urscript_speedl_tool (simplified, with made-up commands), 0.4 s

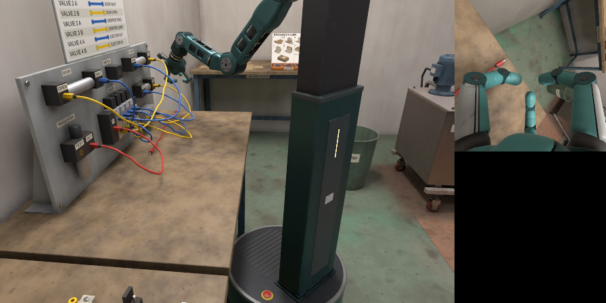R -236 315 1550, 5 75 66, 89 -34 32, 32, tips 0 -24 136, 21 12 136, -21 12 136. Base. Camera 1290, -1 42 91, 100 2 0

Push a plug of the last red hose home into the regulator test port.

speedl(in_tool([-0.050, -0.030, 0.065, 0.00, 0.00, 0.00]), a=5)
rq_move(200)
set_thumb([0.000, 0.000, 0.000])
set_index([0.000, 0.000, 0.000])
set_middle([0.000, 0.000, 0.000])
set_base([0.000, 0.000, 0.000])
